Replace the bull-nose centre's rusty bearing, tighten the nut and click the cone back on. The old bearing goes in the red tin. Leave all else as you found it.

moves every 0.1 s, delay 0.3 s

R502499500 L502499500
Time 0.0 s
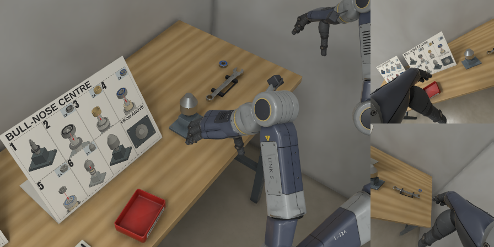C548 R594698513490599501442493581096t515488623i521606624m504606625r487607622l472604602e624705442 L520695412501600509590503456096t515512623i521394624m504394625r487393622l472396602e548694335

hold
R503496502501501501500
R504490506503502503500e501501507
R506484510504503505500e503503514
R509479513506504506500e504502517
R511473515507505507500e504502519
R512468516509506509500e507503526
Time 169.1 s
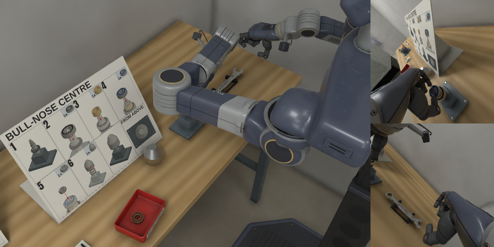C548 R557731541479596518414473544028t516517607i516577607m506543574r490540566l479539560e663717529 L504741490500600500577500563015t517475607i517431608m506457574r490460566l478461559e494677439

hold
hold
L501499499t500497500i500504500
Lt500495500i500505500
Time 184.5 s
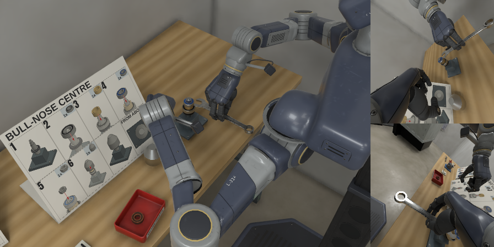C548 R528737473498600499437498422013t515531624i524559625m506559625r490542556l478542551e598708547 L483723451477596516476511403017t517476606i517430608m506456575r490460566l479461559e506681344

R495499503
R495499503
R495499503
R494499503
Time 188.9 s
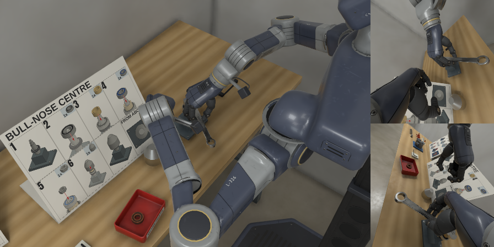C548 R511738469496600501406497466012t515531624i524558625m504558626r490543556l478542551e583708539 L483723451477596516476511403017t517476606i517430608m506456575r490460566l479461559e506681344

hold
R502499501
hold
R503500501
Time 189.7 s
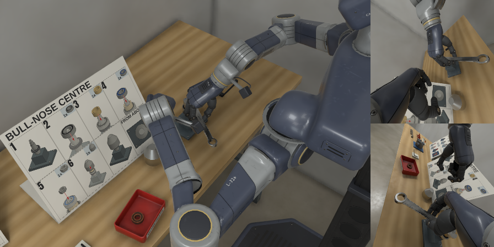C548 R512738469496600501406497466012t514532624i521558625m504559626r490543556l478542551e583707540 L483723451477596516476511403017t517476606i517430608m506456575r490460566l479461559e506681344

R507499493t504527490i500488496m502486493
R510499488t504525491i500489496m502487494
R511499487t503523492i499490496m500489495
R510494487t502522492m498491495
R510485488t502521493i498491497m498491496
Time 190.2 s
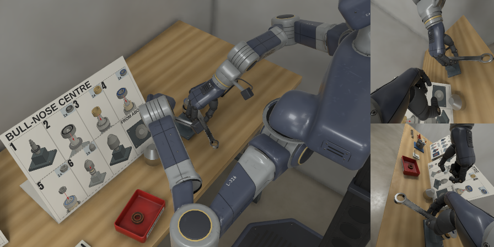C548 R514738466496600501406497466012t515531624i523558626m508558626r490543556l478542551e582707539 L483723452477596516476511403017t517476606i517430608m506456575r490460566l479461559e506681344

R510483501500502500500
R511489521500507500500i499491497
R512499537500513500500t502519493e526502516
R513508545500517500500e534507516
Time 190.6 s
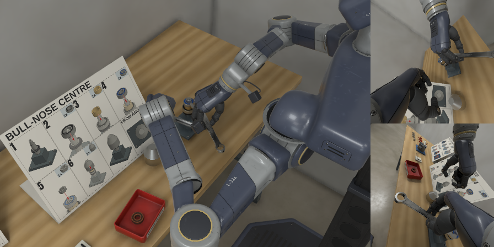C548 R517734462496600501406496466013t515531624i523559626m506559626r490543556l478542551e580707537 L483723451477596516476511403017t517476606i517430608m506456575r490460566l479461559e506681344

R514514548500519500500t502519494e539512513
R514516547500519500500e540513510
R513517546501519500500e539512507
R513517546501518499500e539511504
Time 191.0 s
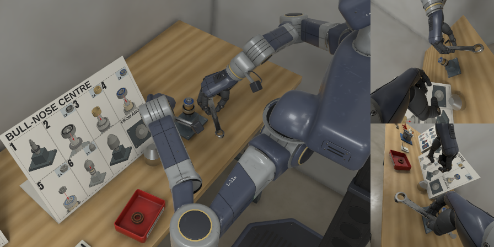C548 R522735479496600502401496487013t515532624i523559626m506559626r490543556l478542551e590708543 L483723452477596516476511403017t517476606i517430608m506456575r490460566l479461559e506681344

R513517547500518499500e538510501
R513517547500518500500e536509499
R513517546501519500500e533509497
R513517546501521500500e528509495
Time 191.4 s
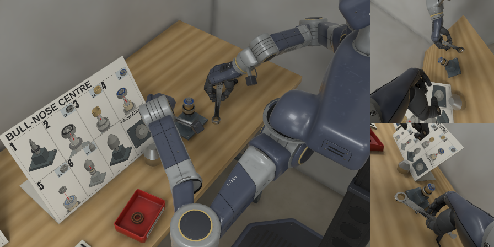C548 R527743500497600503401497516013t515531624i523559626m506559626r490543556l478542551e608714546 L483723451477596516476511403017t517476606i517430608m506456575r490460566l479461559e506681344

R513517546501520500500e526507495
R512517546501516500500e525505495
R511515539500512500500e520504494
R508513527500510500500e512504495
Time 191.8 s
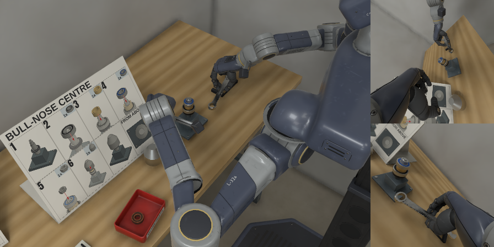C548 R533751521498600504411497545013t515531624i523559626m506559626r490543556l478542551e623718545 L483723452477596516476511403017t517476606i517430608m506456575r490460566l479461559e506681344

R505512516501507500500
R503511508
R502510503
R501511501
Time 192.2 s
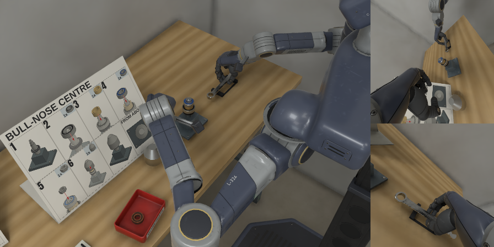C548 R537759537499600504421497561013t515531624i523559626m506559626r490543556l478542551e633721542 L483723452477596516476510403017t517476606i517430608m506456575r490460566l479461559e506681344

R501509500
hold
hold
hold
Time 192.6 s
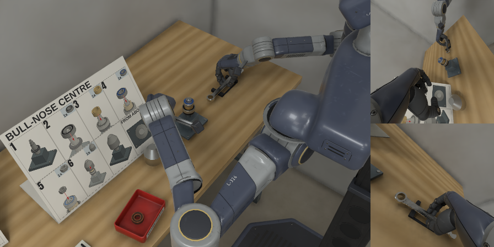C548 R537764538499600505421496561013t515531624i523559626m506559626r490543556l478542551e634722540 L483723452477596516476511403017t517476606i517430608m506456575r490460566l479461559e506681344

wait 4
R500500499t501509498i499495499m500495498 L501491500500501500500
Rt499500500i500499500m500499500 L502488500499504501500
Rt500499500i500502500m500502500 L503508499498510503500
R501498499t500498500i500503500m500503500 L503532499498517505500e497522505
R502489499t500497500i500504500m500504500 L503544498497520506500e497527507
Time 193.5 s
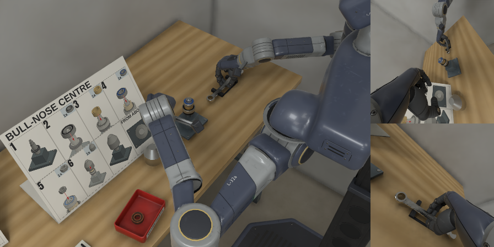C548 R537764538499600505421496561014t514531625i523559626m506559626r490543556l478542551e634722540 L483721452477596516475510404017t517476606i517430608m506456575r490460566l479461559e506680345

R504479500t501493500i500509500m500509500r500499502l500499501 L503544498497519506500e497526509
R509473501501498502500i500509499m500509499r500500504l500500503 L504537499498516505500e497519508
R516470502503496504500t501497499m500506499r500499504l500499504 L504526499498512504500
R524466503505494506500t500499500i500502500r500498506e532486500 L503513499499506502500
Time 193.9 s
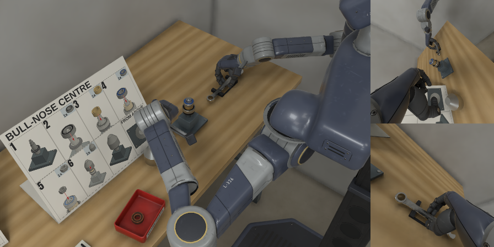C548 R537762537499600505421496561019t514528625i523562626m506562626r490543556l478542551e634722541 L484733451474595518454505411017t517476606i517430608m506456575r490460566l479461559e505688347

R529463503507493507500r500498505l501498504e541482496
R530463503507493507500r500500503
R529465503506493507500t500501500r500500502l501499503
R523472503505494506500r500500502
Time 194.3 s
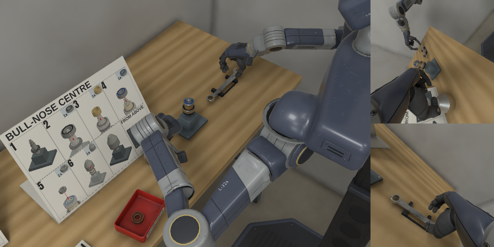C548 R543749539493599509418489556033t515523624i523571625m506571625r490542561l478541555e642717542 L485745451473594521439500421017t517476606i517430608m506456575r490460566l479461559e504694349

R517479502504495504500l500500502
R509489501
R503497500
hold
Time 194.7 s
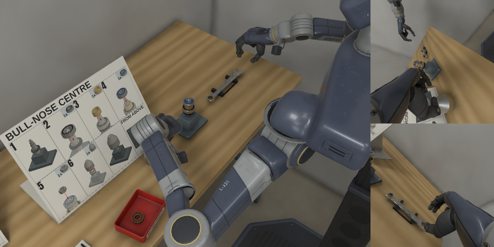C548 R555733540480596518415474545032t515523625i523570626m506571625r490541565l479539559e664709535 L485745451473594521439500421017t517476606i517430608m506456575r490460566l479461559e504694349

hold
hold
hold
hold
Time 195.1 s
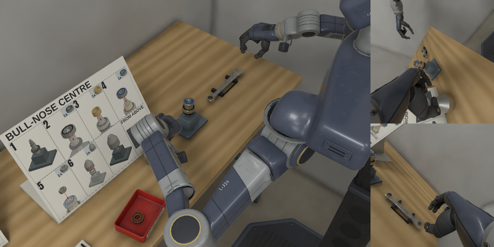C548 R556731541479596519414473543032t515523625i523570626m506571625r490541566l478539560e665708535 L485745451473594521439500421017t517476606i517430608m506456575r490460566l479461559e504694349

L501499500
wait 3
Lt500502504i499496506m499500504r500500501
Lt501511513i500485515m499499520r500502512l501502506
Lt502524517i501472516m498478541r498492537l501501525
Lt501531512i503470509m498445544r497461553l497477545
Lt500525504i505482502m499447529r495436541l490444539
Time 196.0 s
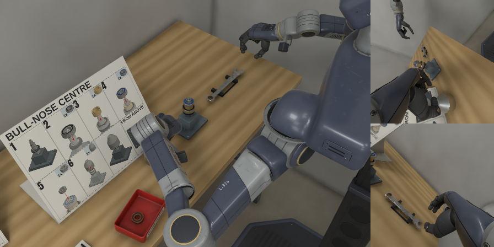C548 R556731541480596519414473544032t515523625i523570626m506571625r490541566l478539560e665708535 L485745451473594521439500421020t517477609i516428612m506457577r490460567l479461560e504694349

Lt497513499i504493499m500462509r498450518l492441518
Lm500482500r501475501l495458497
Lr502487498l500482493
Lt499501500i500497499m500496499
